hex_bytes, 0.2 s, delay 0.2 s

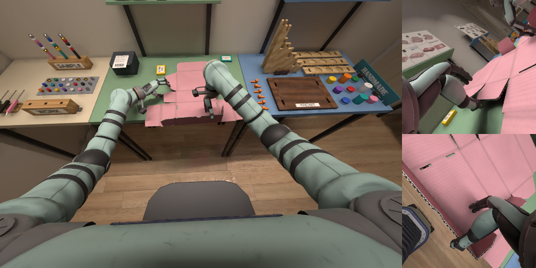R 42 506 361, 13 83 -54, -18 56 81, 81, tips 13 -7 103, 18 89 104, 3 87 105. L -173 504 504, 53 72 45, -55 69 -47, 48, tips 10 -5 104, 18 -65 105, 4 -65 106. Base. Camera 546, 1 89 45, 100 -1 0

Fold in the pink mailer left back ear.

80080080080080080000080080080080080080080180E7F38377D47F48008008008B18017F1800800800800800800800800800800
